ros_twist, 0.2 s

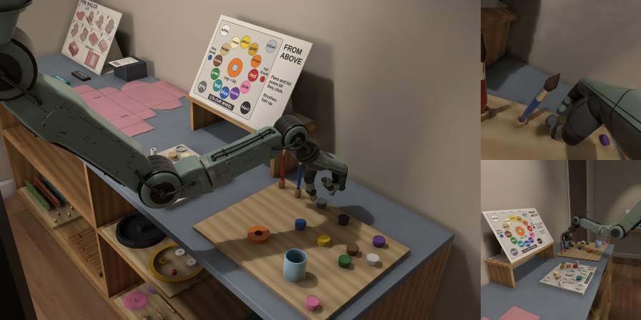R 723 335 60, 3 2 -100, 89 46 3, 22, tips 20 28 149, 20 85 150, 8 52 89, -13 48 80. Base. Camera 554 -799 831, -5 86 -51, 100 7 2

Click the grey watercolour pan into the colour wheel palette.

twist: {linear: {x: 0.000, y: 0.003, z: -0.095}, angular: {x: 0.00, y: 0.00, z: 0.00}}
gripper: {position: 0.020}
thumb: {thumb_x: -0.006, thumb_y: 0.007, thumb_z: 0.000}
index: {index_x: -0.002, index_y: -0.005, index_z: 0.000}
middle: {middle_x: 0.000, middle_y: 0.000, middle_z: 0.000}
ring: {ring_x: 0.000, ring_y: 0.000, ring_z: 0.000}
cmd_vel: {linear: {x: 0.000, y: 0.000}, angular: {z: 0.00}}
